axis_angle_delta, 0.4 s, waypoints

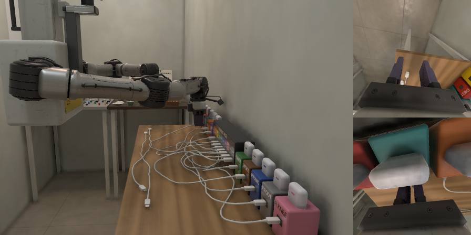R 589 159 49, 5 0 -100, 1 -100 0, 12. L 366 354 103, 0 4 -100, 100 0 0, 40. Base. Camera 395 -1063 333, 7 98 -21, 100 -8 1

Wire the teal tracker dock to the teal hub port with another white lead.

right position: 1.1 0.0 0.2; rotation: -0.03 -0.85 -0.52 0.3; gripper: 0.0
left position: 0.1 0.0 0.0
